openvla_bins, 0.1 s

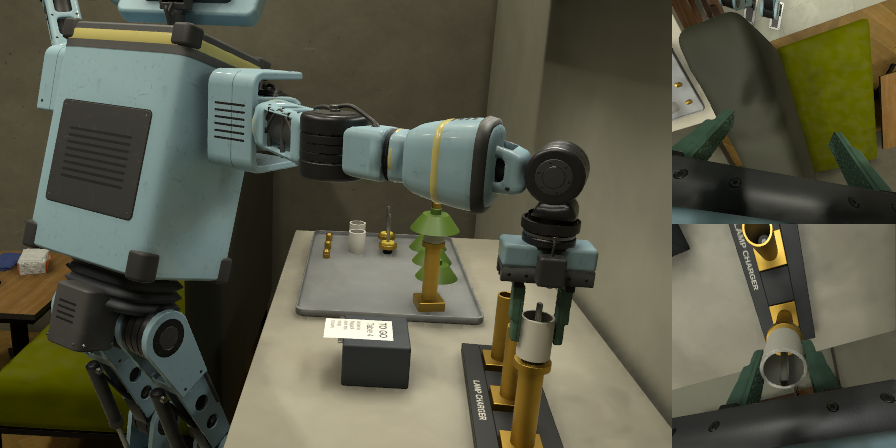R 256 138 869, -4 96 28, 99 7 -10, 42. L -382 -352 1766, -4 96 28, -84 -18 51, 110. Base. Camera 1382, 4 -96 -28

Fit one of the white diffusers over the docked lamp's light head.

128 129 128 128 128 128 88 128 128 128 128 128 128 255 128 128 128
